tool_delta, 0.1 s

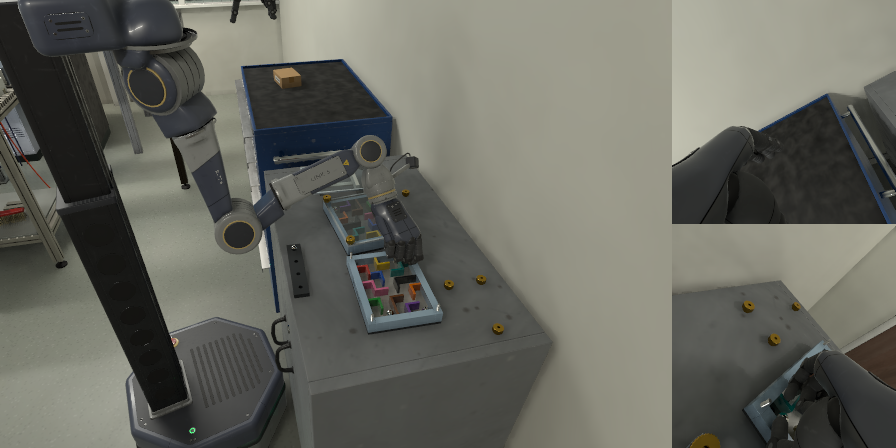R 139 616 700, 0 100 0, 55 0 -84, 10, tips 18 29 107, 17 65 108, 7 44 74, -10 41 66, -21 39 60. L -233 260 1325, 0 100 0, -90 0 -45, 96, tips 15 12 123, 21 -106 124, 4 -106 125, -13 -107 122, -28 -104 102. Base. Camera 643, 0 60 80, 100 0 0

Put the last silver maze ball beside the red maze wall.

Rt500500500i500500500m500500500r500500499l500500500 L500500500500500500500 B500500500
